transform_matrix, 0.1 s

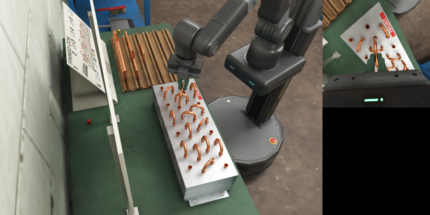R 572 28 201, 0 0 -100, -63 78 0, 8. Base. Camera 1034 532 926, -37 -50 -78, -81 58 1
matrix: -0.775 -0.632 -0.003 0.572 -0.632 0.775 0.000 0.028 0.002 0.002 -1.000 0.201; gripper: 0.008
base: 0.000 0.000 0.000

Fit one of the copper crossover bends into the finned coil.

matrix: -0.774 -0.633 -0.001 0.571 -0.633 0.774 0.002 0.029 0.000 0.002 -1.000 0.198; gripper: 0.000
